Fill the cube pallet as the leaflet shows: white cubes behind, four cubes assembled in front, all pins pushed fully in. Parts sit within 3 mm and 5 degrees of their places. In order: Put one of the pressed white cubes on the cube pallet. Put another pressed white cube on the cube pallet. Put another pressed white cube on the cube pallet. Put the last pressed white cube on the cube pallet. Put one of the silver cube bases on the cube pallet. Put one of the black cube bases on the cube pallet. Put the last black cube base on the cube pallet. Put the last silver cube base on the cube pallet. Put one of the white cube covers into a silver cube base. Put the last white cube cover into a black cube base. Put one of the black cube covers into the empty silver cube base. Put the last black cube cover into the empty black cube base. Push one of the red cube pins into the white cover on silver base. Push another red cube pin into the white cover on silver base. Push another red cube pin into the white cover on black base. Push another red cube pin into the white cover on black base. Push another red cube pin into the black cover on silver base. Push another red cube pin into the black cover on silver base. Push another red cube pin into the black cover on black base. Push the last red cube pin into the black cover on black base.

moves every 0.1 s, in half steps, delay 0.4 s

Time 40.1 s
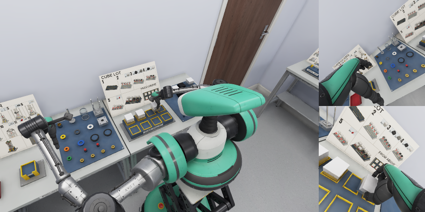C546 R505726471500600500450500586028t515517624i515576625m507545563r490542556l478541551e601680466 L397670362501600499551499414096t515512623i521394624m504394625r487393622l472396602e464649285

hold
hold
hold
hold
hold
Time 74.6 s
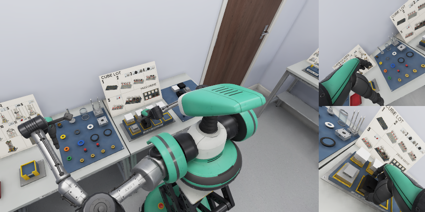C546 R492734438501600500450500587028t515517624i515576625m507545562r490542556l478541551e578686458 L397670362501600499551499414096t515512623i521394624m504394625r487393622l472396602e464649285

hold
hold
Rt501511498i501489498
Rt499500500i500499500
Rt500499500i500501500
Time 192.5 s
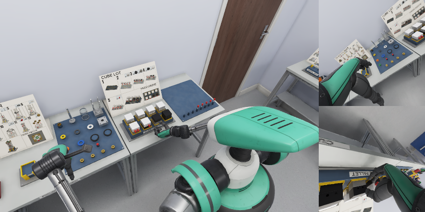C546 R515735434452517586452578458026t515527624i524567625m506567625r490540566l479540559e624707427 L422670331501600499552499415096t515512623i521394624m504394625r487393622l472396602e490649255

R555488543468520504500
R556490542468520504500
R558492542468522504500
R559490545466522503500
R557490544466522503500
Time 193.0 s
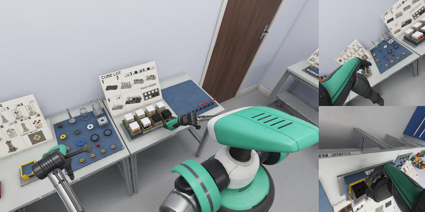C546 R531733445468542585441561448025t515527624i524567625m506567625r490540566l479540559e638704429 L422670331501600499552499415096t515512623i521394624m504394625r487393622l472396602e490649255

R557490544468522504500
R559492545469522502500
R558490547466520503500
R558492547466520503500
R559492545466522503500
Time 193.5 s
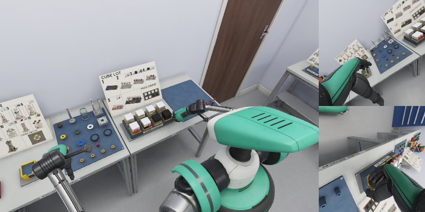C546 R547731456482565574428542445025t515527624i524567625m506567625r490540566l479540559e651699429 L422670331501600499552499415096t515512623i521394624m504394625r487393622l472396602e490649255

R559492545467522501500
R558490547468520504500
R558492547468520504500
R558492547468522504500
R558492547467522501500
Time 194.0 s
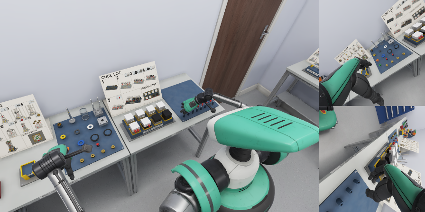C546 R563729467492584554416523450025t515527624i524567625m506567625r490540566l479540559e661693427 L422670331501600499552499415096t515512623i521394624m504394625r487393622l472396602e490649255

R559492545469520502500e506486502
R557492544471520503500
R547502538475516502500
R529518523482510501500
R515522511491506501500
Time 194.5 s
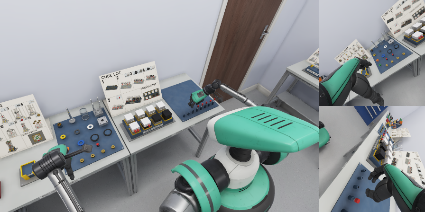C546 R579727478496596528407507463025t515527624i524567625m506567625r490540566l479540559e666690426 L422670331501600499552499415096t515512623i521394624m504394625r487393622l472396602e490649255

R507514505
hold
hold
hold
hold
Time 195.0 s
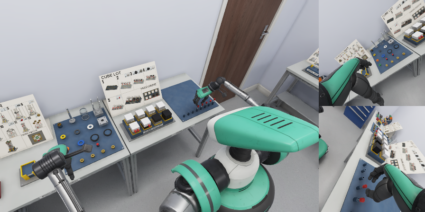C546 R588730484496599512404499472025t515527624i524567625m506567625r490540566l479540559e665690427 L422670331501600499552499415096t515512623i521394624m504394625r487393622l472396602e490649255

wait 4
R500512500498502499500
R500526500
R500532500
R500526500
R501516498
hold
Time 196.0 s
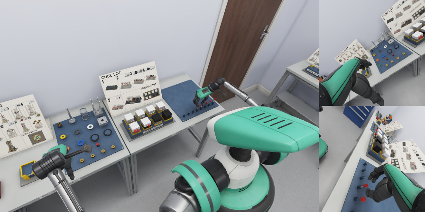C546 R588732484497599511404500473025t515527624i524567625m506567625r490540566l479540559e665690426 L422670331501600499552499415096t515512623i521394624m504394625r487393622l472396602e490649255

R500500500
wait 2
Rt500504500i500495500m500495500
hold
Rt500504500i500495500m500495500
Rt500504500i500495500m500495500
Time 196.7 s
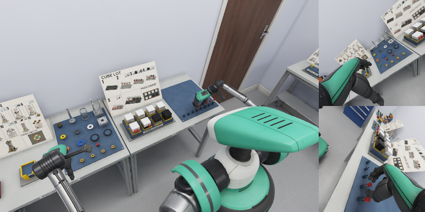C546 R588737484497599511404500473025t515527624i524567625m506567625r490540566l479540559e665692426 L422670331501600499552499415096t515512623i521394624m504394625r487393622l472396602e490649255

Rt500504500i500495500m500495500
Rt500504500i500495500m500495500
Rt500504500i500494500m500495500
Rt500504500i500494500m500495500
Rt499500500i500494500m500495500
